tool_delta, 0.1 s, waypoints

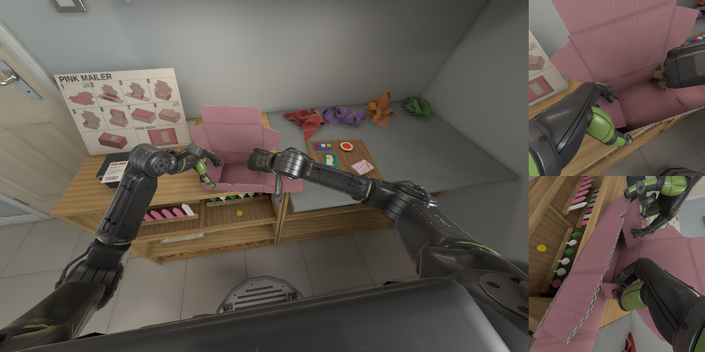R -9 502 439, 14 78 61, -97 -2 24, 0, tips 14 45 120, 22 57 124, 1 55 123, -10 43 56, -22 42 51. L -170 473 382, 40 92 -2, -1 -2 -100, 79, tips 15 0 125, 24 -93 125, 5 -94 125, -10 -40 66, -21 -39 59. Base. Head -8 52. Camera 542, 0 79 62, 100 0 0

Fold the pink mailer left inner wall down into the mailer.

R506496511501502499500t507531481i498483492m504484492r500500500l500500500 L502492502500500488501t500499500i500500500m501501500r500500500l499500499 B500500500 E500499
